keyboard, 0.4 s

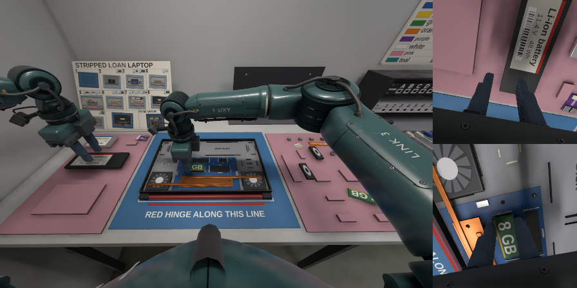R -94 368 314, 0 100 0, -1 0 100, 27. L -381 312 315, 0 100 0, 0 0 100, 33. Base. Head -2 41. Camera 403, 0 66 75, 100 0 0

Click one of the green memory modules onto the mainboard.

R> f11 e1 x27
